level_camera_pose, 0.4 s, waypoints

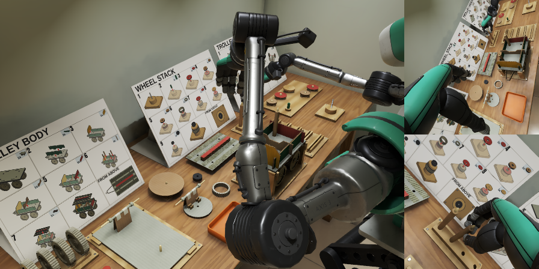R 185 715 1307, -12 99 -1, -95 -11 31, 8, tips 15 33 124, 24 60 125, 7 53 125, -10 40 66, -21 39 59. L 91 399 732, 0 100 0, 13 0 -99, 96, tips 15 12 123, 21 -106 124, 4 -106 125, -13 -107 122, -28 -104 102. Base. Camera 812, 0 55 83, 100 -1 0
R546679577488599499405489531008t500500500i500500500m500500500r500500500l500500500 L523600433500600500513500401096t500500500i500500500m500500500r500500500l500500500 B500500500

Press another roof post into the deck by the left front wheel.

R546665576488599499405489531000t501512497i499493498m499498498r500500497l500500498
